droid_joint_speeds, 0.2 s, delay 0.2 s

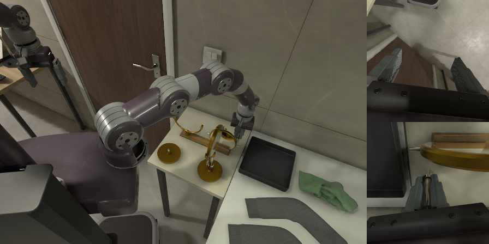R joints 63 78 0 63 1 40 -41, 295 -649 83, 0 1 -100, 38 92 1, 15. L joints -19 -5 15 114 0 55 19, 338 92 419, 0 0 -100, 0 100 0, 94. Torso joints 836. Base. Camera -332 -322 891, 67 -7 -74, -10 -100 0

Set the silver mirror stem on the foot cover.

[-0.03, -0.12, 0.02, 0.11, -0.02, -0.03, -0.15, 1.00, 0.01, 0.00, 0.00, 0.00, 0.00, 0.00, -0.01, 0.00, 0.001, 0.000, 0.000, 0.00]
